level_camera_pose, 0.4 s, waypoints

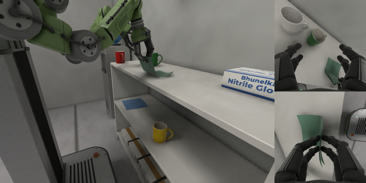R 45 82 677, 27 96 12, -86 29 -41, 0, tips 18 -5 147, 18 11 147, -18 8 147, -18 -8 148. L 8 6 917, 75 64 14, 58 -54 -61, 104, tips 18 60 147, 18 -59 147, -18 -60 147, -18 60 147. Camera 1018, -1 36 93, 100 2 0
R511520419527596512414529459000t500500500i500500500m500500500r500500500 L502501479575564514558446439104t500500500i500500500m500500500r500500500

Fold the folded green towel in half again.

R520521423502600500410502457000t500513493i500480490m500480490r500521489 Li500499500r500501500
